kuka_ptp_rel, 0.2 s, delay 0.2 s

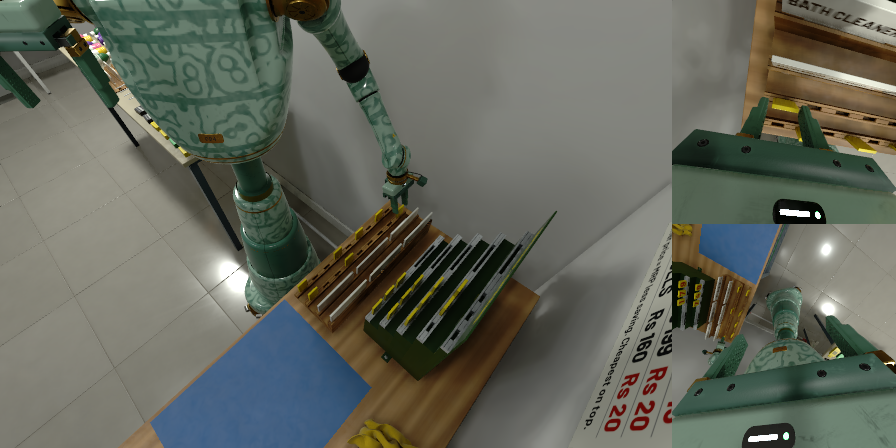R joints 122 25 -93 106 -96 112 -136, 342 -65 714, 0 0 -100, 0 -100 0, 110. L joints -39 16 24 75 44 -40 24, 39 515 87, 16 18 -97, 74 -67 0, 43. Torso joints 711. Base. Camera 728 337 959, -57 -4 -82, -3 100 -3

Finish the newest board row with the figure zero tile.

L: PTP_REL {A1 0.34, A2 0.14, A3 -0.22, A4 -0.82, A5 0.13, A6 0.54, A7 -0.44}
